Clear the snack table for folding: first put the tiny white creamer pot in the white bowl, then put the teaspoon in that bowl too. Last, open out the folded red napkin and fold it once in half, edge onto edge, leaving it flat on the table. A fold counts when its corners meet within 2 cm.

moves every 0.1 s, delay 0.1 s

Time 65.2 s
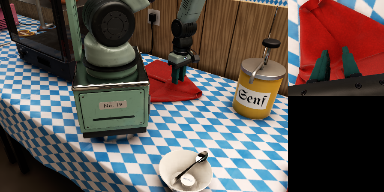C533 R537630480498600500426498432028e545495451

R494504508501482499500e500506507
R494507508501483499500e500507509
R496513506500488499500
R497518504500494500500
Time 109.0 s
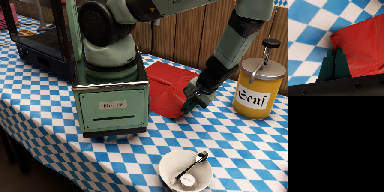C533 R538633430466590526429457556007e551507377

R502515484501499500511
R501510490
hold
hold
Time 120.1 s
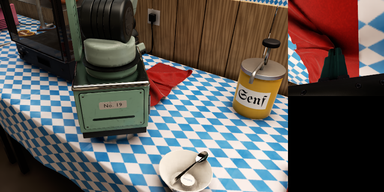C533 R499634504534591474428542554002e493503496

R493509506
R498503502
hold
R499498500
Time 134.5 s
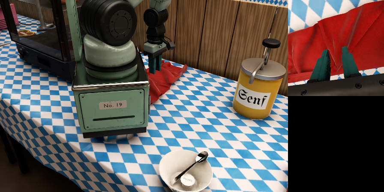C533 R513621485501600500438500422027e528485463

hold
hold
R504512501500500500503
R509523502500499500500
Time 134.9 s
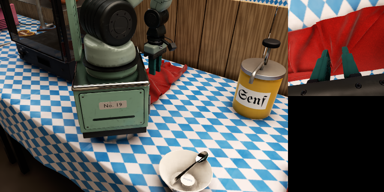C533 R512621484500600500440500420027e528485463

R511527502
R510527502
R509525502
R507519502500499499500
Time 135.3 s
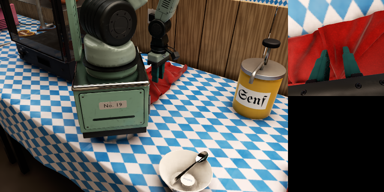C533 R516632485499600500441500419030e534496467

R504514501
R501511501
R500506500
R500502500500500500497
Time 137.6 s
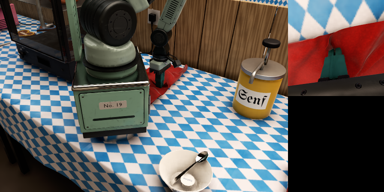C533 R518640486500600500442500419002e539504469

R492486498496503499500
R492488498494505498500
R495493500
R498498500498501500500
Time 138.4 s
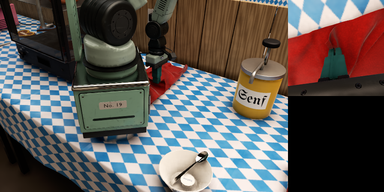C533 R515634485502600493437496422002e532497472

R492494498495506497500
R484488496491511495500
R480485496489513494500
R480485495490514494500
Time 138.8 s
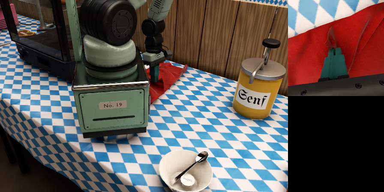C533 R512631484505599487431494428002e528496474

R482486495493515493500
R484487496495516492500
R485489497497516492500
R485489497497516491500
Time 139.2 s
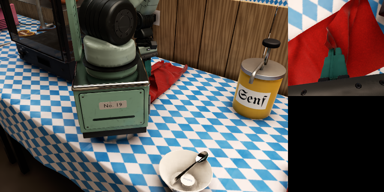C533 R504625482511596474416495446002e520493477

R485491496497516491500
R485494497498516492500
R486498497500516492500
R486501497501516491500
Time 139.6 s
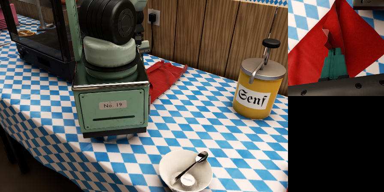C533 R497621481516593468406505467002e511491481

R487503497503515491500
R488505498505515492500
R488507498506515492500
R487508497506515491500
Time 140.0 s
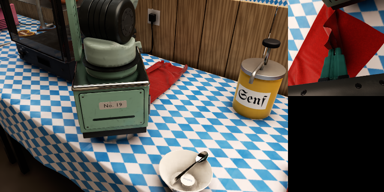C533 R492622479521592467402519491002e501491485

R487509497505515491500
R487509497505515491500
R488510497506515491500
R487510497506515491500
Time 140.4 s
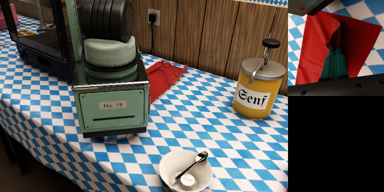C533 R486626478526592469406531515002e488493490

R487510497506515491500e472510508
R487510497506515491500e473511507
R486512497505513493500e470512506
R485514497505511495500e468513505
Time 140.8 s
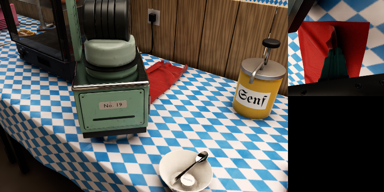C533 R481631477532590471417541538002e475497494

R485515496506509495500e467514504
R486514497505507496516e470514503
R491509498503504498500e481509501
R497503499501502499500
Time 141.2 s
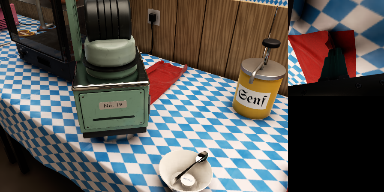C533 R474637475535590473427544552002e462503496

R500500500
hold
hold
hold
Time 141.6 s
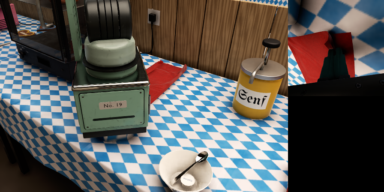C533 R473638475535590473428544554011e460504496

hold
R499500501
R493498505
R488494509
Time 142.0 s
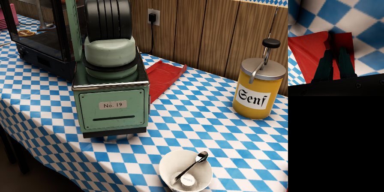C533 R473638475535590473428544554018e460504496

R488487509502500503500
R491480507504500506500
R494473504506500508500
R498470501507500508500
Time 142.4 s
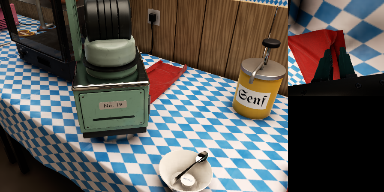C533 R468631479530593477426537556018e463497493

R501472499504500506500
R503477498
R503487498500500500500
hold
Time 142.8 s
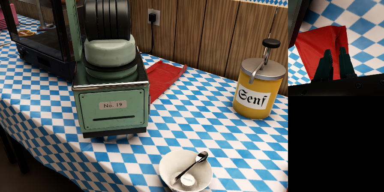C533 R469620479523596482424529558018e469484484

hold
R500500500
R502500501500500501500
R514502509502500503500
R528505517505500506500
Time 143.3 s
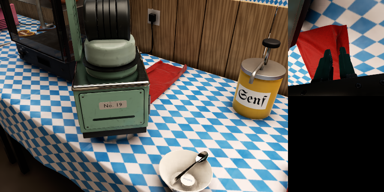C533 R469619479523596482423529557018e470483483

R538507523506500508500
R542507525507500509500
R545507527508500510500
R545508528508500510500
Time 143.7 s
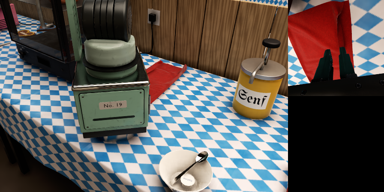C533 R484622488512599490421516559018e483483483

R540511528506500507500
R538513528504500505500
R533516527
R530518527501500501500e541527498
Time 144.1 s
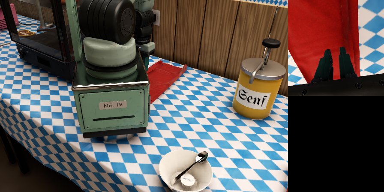C533 R500626498502600499420502560018e509489481

R525519525e530527501
R520518521e521525503
R509516514e508518507
R500513509e498513509
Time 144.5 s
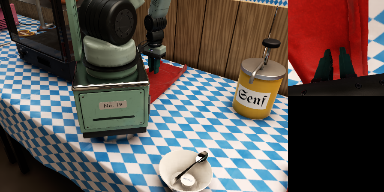C533 R513635510500600499420500560018e524501481

R491509509e492508511
R486505511e489505510
R483502512e488504510
R482500513e489503509
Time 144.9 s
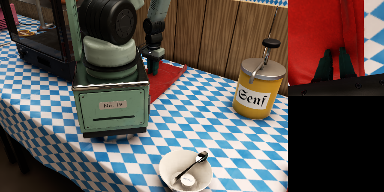C533 R511639514500600500420500560018e522505485

R482500514e489503508
R482500513e489504508
R482500513e490504508
R483498513e491503506
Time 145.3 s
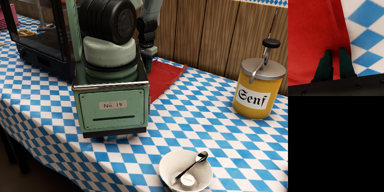C533 R503639521500600500420500560018e518507488

R486489511e494495501
R493479507e499487494
R507476505e510486487
R522480505e519491484
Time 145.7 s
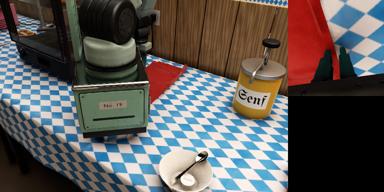C533 R497635525500600500420500560018e515505489

R534485505e525497482
R540488505e527500482
R538491504e524502484
R532493503e519503487
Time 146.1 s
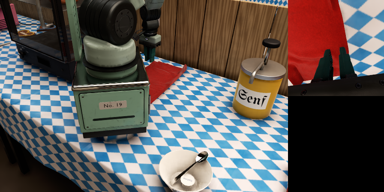C533 R510627527500600500420500560018e525503481

R517497502e510502493
R507499501
hold
hold
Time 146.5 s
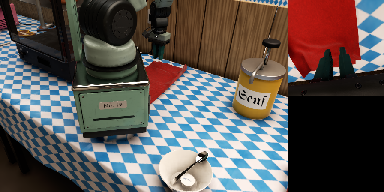C533 R519625528500600500420500560018e530504478

R513507501
R526514503
R534518503
R534518503
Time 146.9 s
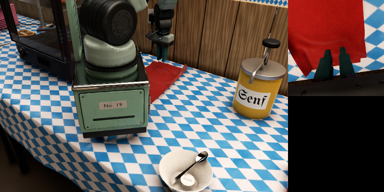C533 R524629529500600500420500560018e533507477

R529517502
R521514501
R514511498
R510510496
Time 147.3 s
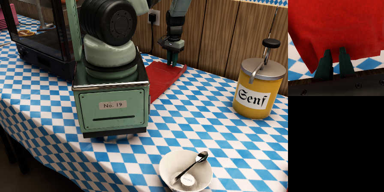C533 R537636530500600500420500560018e539516476

R510508495
R512505493
R512502492
R513500492
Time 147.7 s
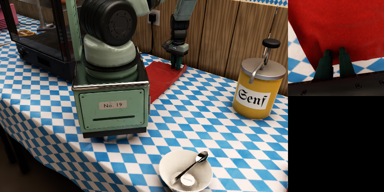C533 R541639527500600500420500560018e542518475

R513500492e509501490
R513499492e509501490
R513497491e508499490
R514494491
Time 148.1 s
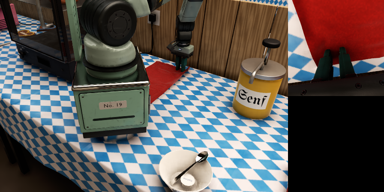C533 R547639524500600500420500560018e545518471

R514492490
R510488490
R505479490
R500472491
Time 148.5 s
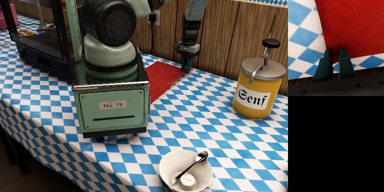C533 R552636520500600500420500560018e548516466

R498471491
R498474492
R499484495
hold
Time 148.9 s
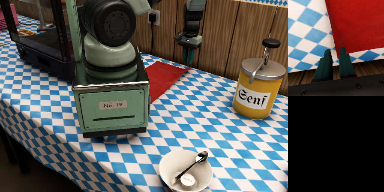C533 R552624516500600500420500560018e546505460

hold
hold
R503512506
R506524511
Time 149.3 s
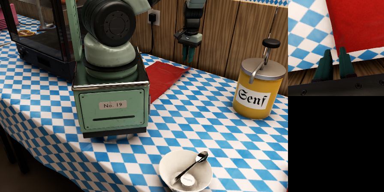C533 R552623516500600500420500560018e546504460

R506528511
R506524509
R505519506
R504514503e504514503
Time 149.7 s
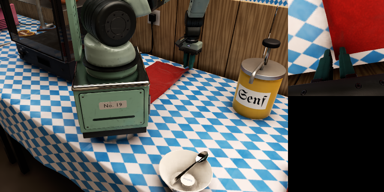C533 R555634520500600500420500560018e548514465

R504512501e504511501
R504511500e503510501
R506506500
R507502499
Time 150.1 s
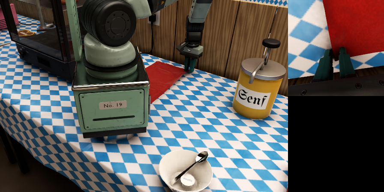C533 R557639521500600500420500560018e549520466

R507498498
R505493498
R501485498
R495480497
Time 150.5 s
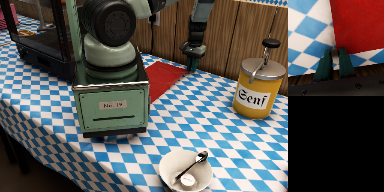C533 R559637520500600500420500560018e550520465

R484477496
R473476495
R471478494
R477483495
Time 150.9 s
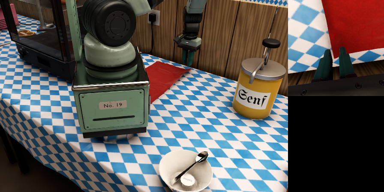C533 R551627518500600500420500560018e547509463

R486490497
hold
hold
hold
R486493495498500501509e498494498
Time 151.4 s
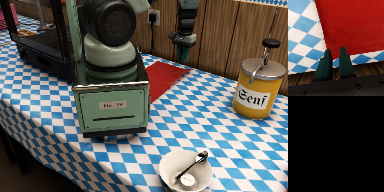C533 R546624517500600500420500560018e543503463

R472486490497500502522
R464482487496500503500
R458480485495500504525
R456480483494500505500
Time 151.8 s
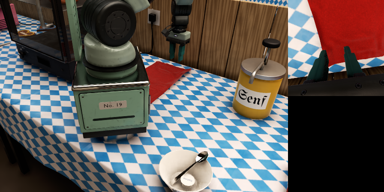C533 R536619513497600496420500560040e540498462

R454481482494500505511
R454484481494500505500
R454486480494500504509e489488499
R454489479494500504500e490490501
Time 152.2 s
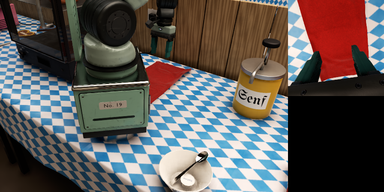C533 R517611505491599488420500560064e534490462

R454491478494500505508
R454493477494500505500
R455495476494500505509
R455496476494500505500
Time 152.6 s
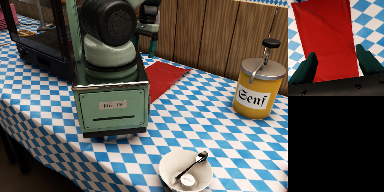C533 R496606496485597479420500560081e528485463

R456496476494500505504
R463497481495500504500
R473498486496500503500
R486499492e500503503
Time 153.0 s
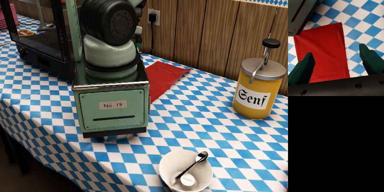C533 R478605486479594472420500560094e523484466

hold
R500500500
hold
R499503500
